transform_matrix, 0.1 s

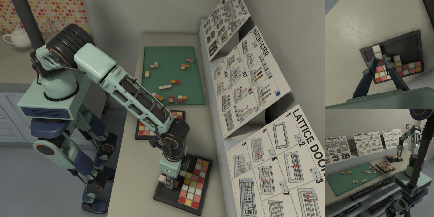R 527 -325 62, 0 0 -100, 33 95 0, 24. Base. Camera 515 -697 835, -4 69 -73, 100 7 1
matrix: -0.946 0.326 -0.003 0.527 0.326 0.946 0.001 -0.325 0.003 0.000 -1.000 0.062; gripper: 0.024
base: 0.000 0.000 0.000

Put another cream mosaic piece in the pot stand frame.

matrix: -0.956 0.292 -0.003 0.531 0.292 0.956 -0.003 -0.353 0.002 -0.004 -1.000 0.055; gripper: 0.018
